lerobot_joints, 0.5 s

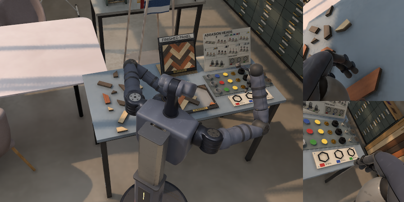R joints 77 36 -30 99 51 -115 32, 572 -254 361, 0 0 -100, 100 0 0, 96, tips 15 -12 123, 21 106 124, 4 106 125, -13 107 122, -28 104 102. L joints 90 42 -114 128 63 -106 162, 398 235 45, 0 0 -100, -30 -95 0, 48, tips 15 -15 124, 24 -78 125, 6 -78 125, -10 -40 66, -21 -39 60. Torso joints 705. Base. Camera -859 -386 1530, 61 34 -72, 52 -85 5
{"right_j1.pos": 76.8, "right_j2.pos": 35.8, "right_j3.pos": -29.7, "right_j4.pos": 98.7, "right_j5.pos": 51.3, "right_j6.pos": -115.1, "right_j7.pos": 32.5, "right_grip.pos": 100, "right_thumb_x.pos": 15.0, "right_thumb_y.pos": -12.0, "right_thumb_z.pos": 123.1, "right_index_x.pos": 21.1, "right_index_y.pos": 105.7, "right_index_z.pos": 124.2, "right_middle_x.pos": 4.0, "right_middle_y.pos": 106.2, "right_middle_z.pos": 125.3, "right_ring_x.pos": -12.5, "right_ring_y.pos": 106.7, "right_ring_z.pos": 121.6, "right_little_x.pos": -28.2, "right_little_y.pos": 104.4, "right_little_z.pos": 102.2, "left_j1.pos": 89.8, "left_j2.pos": 41.7, "left_j3.pos": -114.4, "left_j4.pos": 128.2, "left_j5.pos": 62.7, "left_j6.pos": -106.3, "left_j7.pos": 162.3, "left_grip.pos": 50, "left_thumb_x.pos": 15.0, "left_thumb_y.pos": -15.0, "left_thumb_z.pos": 124.0, "left_index_x.pos": 24.0, "left_index_y.pos": -78.1, "left_index_z.pos": 125.3, "left_middle_x.pos": 5.8, "left_middle_y.pos": -78.2, "left_middle_z.pos": 125.2, "left_ring_x.pos": -9.9, "left_ring_y.pos": -40.4, "left_ring_z.pos": 65.8, "left_little_x.pos": -21.0, "left_little_y.pos": -38.6, "left_little_z.pos": 59.7, "t1.pos": 705.0, "forward.pos": 0.0, "left.pos": 0.0, "turn_left.pos": 0.0}

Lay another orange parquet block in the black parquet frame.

{"right_j1.pos": 76.8, "right_j2.pos": 35.8, "right_j3.pos": -29.7, "right_j4.pos": 98.7, "right_j5.pos": 51.3, "right_j6.pos": -115.1, "right_j7.pos": 32.5, "right_grip.pos": 100, "right_thumb_x.pos": 14.9, "right_thumb_y.pos": -11.9, "right_thumb_z.pos": 123.1, "right_index_x.pos": 21.1, "right_index_y.pos": 105.6, "right_index_z.pos": 124.2, "right_middle_x.pos": 3.9, "right_middle_y.pos": 106.2, "right_middle_z.pos": 125.3, "right_ring_x.pos": -12.6, "right_ring_y.pos": 106.7, "right_ring_z.pos": 121.6, "right_little_x.pos": -28.2, "right_little_y.pos": 104.3, "right_little_z.pos": 102.2, "left_j1.pos": 88.8, "left_j2.pos": 42.5, "left_j3.pos": -115.1, "left_j4.pos": 128.1, "left_j5.pos": 61.6, "left_j6.pos": -105.5, "left_j7.pos": 162.5, "left_grip.pos": 51, "left_thumb_x.pos": 14.8, "left_thumb_y.pos": -15.0, "left_thumb_z.pos": 123.9, "left_index_x.pos": 24.0, "left_index_y.pos": -78.1, "left_index_z.pos": 125.3, "left_middle_x.pos": 5.7, "left_middle_y.pos": -78.3, "left_middle_z.pos": 125.1, "left_ring_x.pos": -10.0, "left_ring_y.pos": -40.5, "left_ring_z.pos": 65.2, "left_little_x.pos": -20.6, "left_little_y.pos": -38.6, "left_little_z.pos": 59.7, "t1.pos": 704.8, "forward.pos": 0.1, "left.pos": 0.0, "turn_left.pos": 0.0}
